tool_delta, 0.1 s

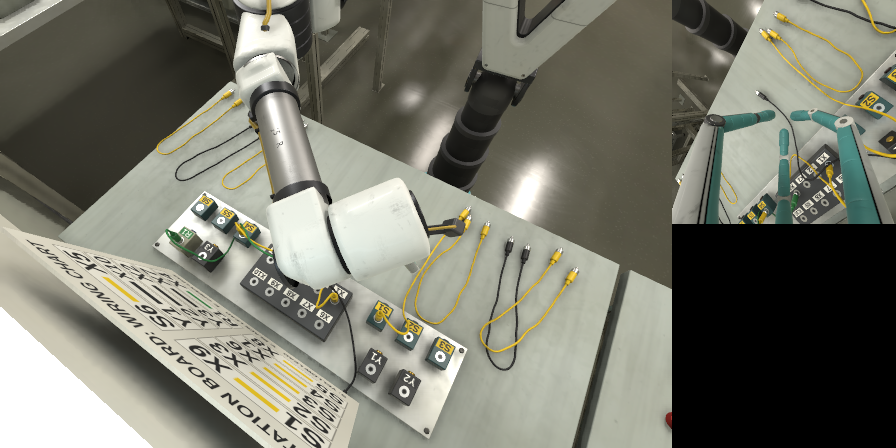R 92 537 242, 19 91 37, -41 41 -82, 25, tips 0 -22 199, 15 9 200, -15 9 199. Base. Camera 688, -2 89 46, 100 2 0

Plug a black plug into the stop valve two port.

R491471551523500501500t500500500i500501499m500499500 B500500500
